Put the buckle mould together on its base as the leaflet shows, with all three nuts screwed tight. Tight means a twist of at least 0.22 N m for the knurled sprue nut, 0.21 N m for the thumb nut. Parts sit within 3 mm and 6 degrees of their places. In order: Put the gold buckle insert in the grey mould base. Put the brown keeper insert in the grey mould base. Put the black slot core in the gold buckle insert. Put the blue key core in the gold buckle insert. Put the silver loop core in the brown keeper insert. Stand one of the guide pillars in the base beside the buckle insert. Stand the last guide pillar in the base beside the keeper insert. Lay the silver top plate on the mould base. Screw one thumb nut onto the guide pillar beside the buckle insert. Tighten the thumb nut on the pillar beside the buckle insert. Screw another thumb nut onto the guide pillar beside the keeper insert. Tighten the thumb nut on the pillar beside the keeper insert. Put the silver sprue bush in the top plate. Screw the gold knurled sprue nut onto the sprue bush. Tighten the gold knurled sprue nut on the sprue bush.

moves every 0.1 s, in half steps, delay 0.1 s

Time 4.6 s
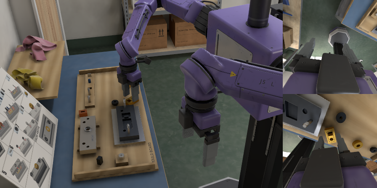C535 R481698531500600500432500574044e513617605 L526644397500600500467500594094e604598367

R500516507
R500514504500496500500
R500512500
R499512498
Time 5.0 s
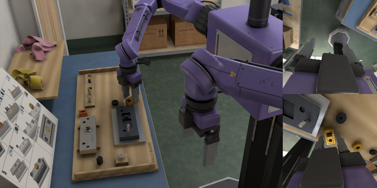C535 R481700532500600500430500571044e513617605 L526644397500600500467500594094e604598367

hold
R500504500
hold
hold
hold
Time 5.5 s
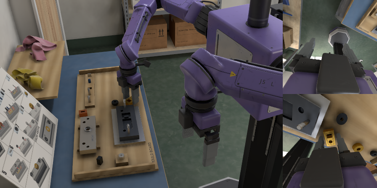C535 R481702532500600500430500571044e513617604 L526644397500600500467500594094e604598367

R500500500500500500460
R500500500500500500460
R500500500500500500490
R500500500500500500490
R500498500500500500490
R500492500
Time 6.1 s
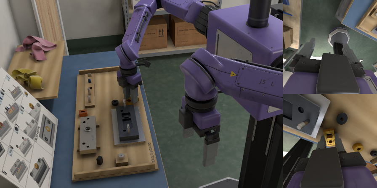C535 R481702532500600500430500571032e513617604 L526644397500600500467500594094e604598367

R500482500
R502472499
R503470501
R503478501
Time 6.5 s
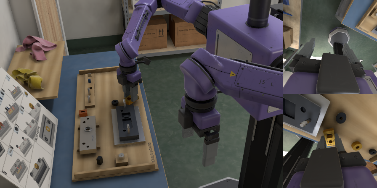C535 R481698532500600500430500571032e514617605 L526644397500600500467500594094e604598367

hold
hold
hold
R499482498500498500500
R499462494500496500500
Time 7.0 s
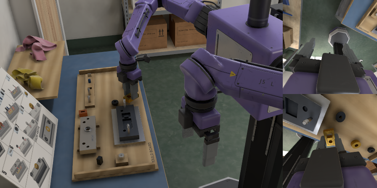C535 R481697532500600500430500571032e514617605 L526644397500600500467500594094e604598367

R498434476501486502500
R497418455500474500500
R495412424500456500500e459446445
R492420396500440500500e443440418
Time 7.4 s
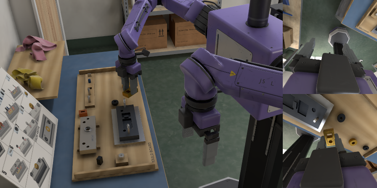C535 R481687528500600500424500565032e513612604 L526643397500600500467500594094e604598367

R493446372500424500500e431448394
R492476363500418500500e430464381
R493512370500420500500e434492383
R493538384498430501500e443518394
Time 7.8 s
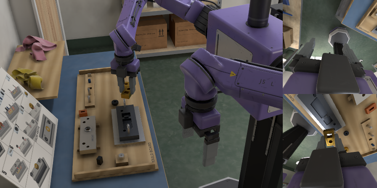C535 R479676507500600501404500527032e502603586 L526644397500600500467500594094e604598367

R493558416497448499500e458530420
R494566446496466500500e471536447
R495560475e483532475
R498548492
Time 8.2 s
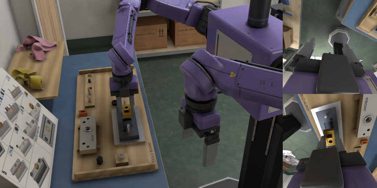C535 R478685490501600501400501491032e493606569 L526644397500600500467500594094e604598367

R498528501
R501512502501500502500
hold
hold
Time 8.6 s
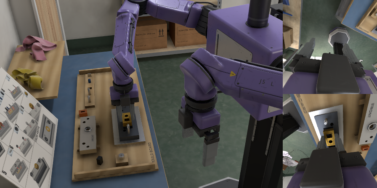C535 R478691489500600500401500489032e492610568 L526644397500600500467500594094e604598367

hold
R499508503
R499516503
R500518500
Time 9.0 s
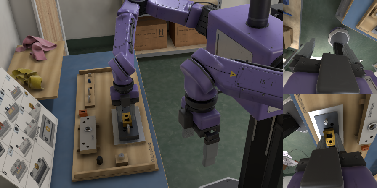C535 R478692489500600500401500489032e492610567 L526644397500600500467500594094e604598367

R502514499
hold
hold
hold
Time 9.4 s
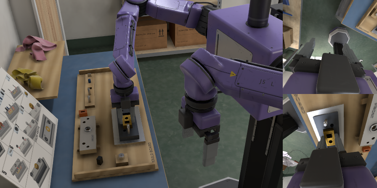C535 R478694489499600500401499489032e491611567 L526644397500600500467500594094e604598367

hold
R503504498
hold
R506506499499498498500
hold
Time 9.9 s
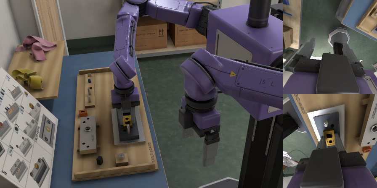C535 R478695489500600500401500489032e491611567 L526644397500600500467500594094e604598367

hold
R503500501
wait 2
R501502502
R502506503500500500500
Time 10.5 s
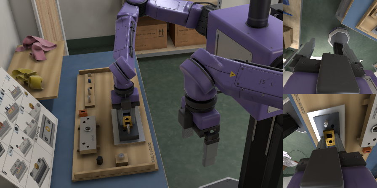C535 R478695489500600500401500488032e491611567 L526644397500600500467500594094e604598367

R502508503
R503508501
hold
hold
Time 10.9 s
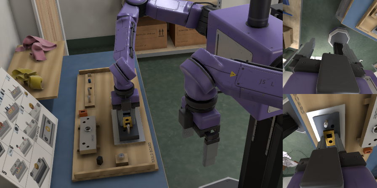C535 R478696489500600500401500488032e491612567 L526644397500600500467500594094e604598367

hold
R503506501500500500514
R503506501500500500505
hold
hold
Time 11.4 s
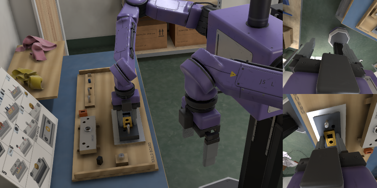C535 R479697489500600500401500488037e491612567 L526644397500600500467500594094e604598367

R498490501
R497472502
R481458511e507488517
R454454529500498500500e510494529
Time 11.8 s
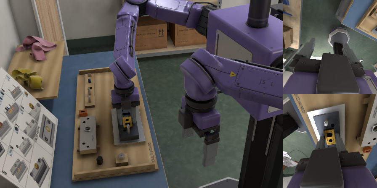C535 R478694489500600500401500488037e491611567 L526644397500600500467500594094e604598367

R426462548500496500500e512502540
R404472561500494500500e510508536
R391488568502494499500e506512526
R388498570502494499500e503522521
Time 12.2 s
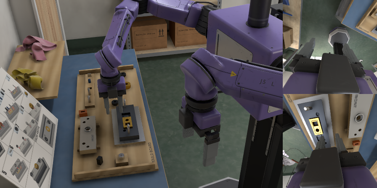C535 R464687498500600500401500486037e493611573 L526643397500600500467500594094e604598367

R389508567
R392516565500496500500
R402526557501496502500
R417536548499496503500
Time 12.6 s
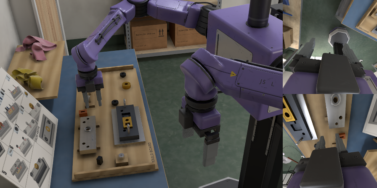C535 R444689510501600500402501483037e493615576 L526644397500600500467500594094e604598367

R440542533499496503500
R466542517
R485532506
R496518500501500502500
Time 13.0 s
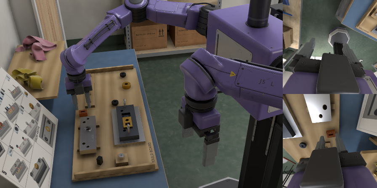C535 R434696516501600500402501480037e492619573 L526644397500600500467500594094e604598367

hold
hold
hold
R499508498500502500511
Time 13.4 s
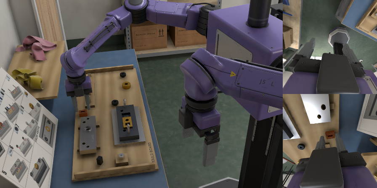C535 R434698516500600500402500481037e491620572 L526644397500600500467500594094e604598367

R497516495500504500500
R497518495
R498514497
R499512498
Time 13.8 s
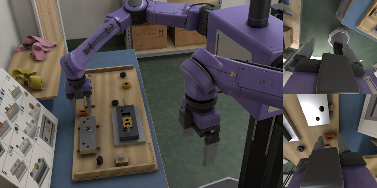C535 R433700515500600500402500482048e491621571 L526644397500600500467500594094e604598367

R500512500
hold
R500504500
hold
